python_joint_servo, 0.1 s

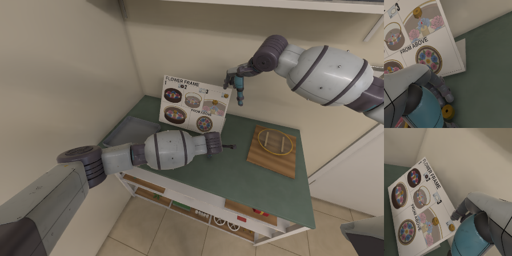R joints 74 62 -61 111 59 -68 36, 694 -296 313, 0 0 -100, 98 19 0, 83, tips 21 -14 152, 22 125 154, 8 54 93. L joints 66 13 -91 96 19 -80 85, 591 -177 20, 0 0 -100, -100 8 0, 44, tips 22 -24 153, 34 -88 155, 9 -89 155. Torso joints 554. Base. Head -9 48. Camera 126 -12 733, 67 -11 -74, -16 -99 0
right.servo_j([1.292, 1.088, -1.067, 1.934, 1.038, -1.193, 0.626])
right.gripper.move(0.083)
right.move_thumb(0.021, -0.014, 0.152)
right.move_index(0.022, 0.125, 0.154)
right.move_middle(0.008, 0.054, 0.093)
left.servo_j([1.152, 0.232, -1.590, 1.682, 0.324, -1.403, 1.482])
left.gripper.move(0.044)
left.move_thumb(0.022, -0.024, 0.153)
left.move_index(0.034, -0.088, 0.155)
left.move_middle(0.009, -0.089, 0.155)
torso.move(0.554)
base.move(0.000, 0.000, 0.000)
head.move(-0.158, 0.830)

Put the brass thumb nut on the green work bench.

right.servo_j([1.286, 1.085, -1.068, 1.940, 1.029, -1.191, 0.641])
right.move_index(0.022, 0.130, 0.153)
left.servo_j([1.153, 0.233, -1.588, 1.685, 0.324, -1.406, 1.481])
left.gripper.move(0.040)
left.move_thumb(0.022, -0.027, 0.153)
left.move_middle(0.009, -0.088, 0.155)
